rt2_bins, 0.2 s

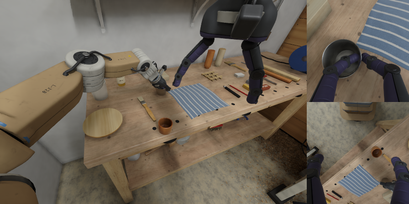R 347 14 319, 0 0 -100, 0 100 0, 126, tips 0 -74 146, 0 74 147. L 699 227 45, 62 -17 -76, -26 -97 0, 1, tips 0 13 146, 0 -5 147. Camera 102 36 460, 70 31 -64, 41 -91 0

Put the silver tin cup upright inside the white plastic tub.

0 128 128 128 128 128 128 0 128 128 128 128 128 128 125 133 139 128 128 128 255 128 127 127 128 133 126
